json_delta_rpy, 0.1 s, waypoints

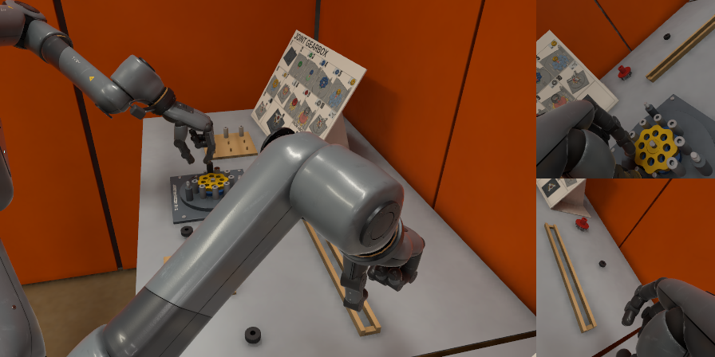R 479 -442 162, 0 0 -100, 96 28 0, 15, tips 17 24 108, 26 68 109, 6 44 75, -13 40 67. L 482 121 87, 4 -1 -100, -92 38 -4, 8, tips 16 -29 123, 25 -64 125, 6 -44 74, -13 -41 66. Base. Camera 170 -708 559, 44 73 -52, 86 -51 0

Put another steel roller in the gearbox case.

{"right": {"position": {"x": 0.1, "y": 0.3, "z": 0.4}, "rotation": {"roll": 0.0, "pitch": -0.3, "yaw": 0.6}, "thumb": {"thumb_x": 0.1, "thumb_y": -0.9, "thumb_z": 0.0}, "index": {"index_x": -0.4, "index_y": -0.6, "index_z": 0.0}, "middle": {"middle_x": 0.0, "middle_y": -0.2, "middle_z": -1.5}, "ring": {"ring_x": -0.2, "ring_y": 0.0, "ring_z": 0.1}}, "left": {"position": {"x": 39.4, "y": 46.3, "z": 10.0}, "rotation": {"roll": 0.2, "pitch": 0.6, "yaw": 1.7}, "thumb": {"thumb_x": 0.1, "thumb_y": -0.6, "thumb_z": 0.1}, "index": {"index_x": -0.2, "index_y": 0.4, "index_z": 0.0}, "middle": {"middle_x": 0.0, "middle_y": -0.2, "middle_z": 0.2}, "ring": {"ring_x": -0.2, "ring_y": 0.1, "ring_z": 0.6}}, "base": {"forward": -0.1, "left": 0.0, "turn_left": 0.0}}
